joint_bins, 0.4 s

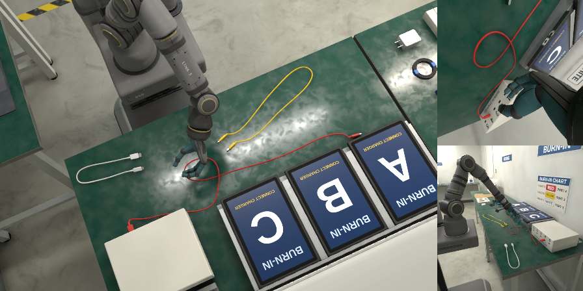R joints -32 21 -13 122 -75 39 23, 471 -13 893, 11 -90 -43, 76 35 -54, 24, tips 13 21 104, 20 58 105, 5 58 105. Torso joints 515. Base. Camera 870 15 2081, -33 8 -94, 40 91 -7

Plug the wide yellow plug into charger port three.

115 115 133 147 102 109 209 76 128 128 128 128 128 128 128 128 128 128 128 128 128
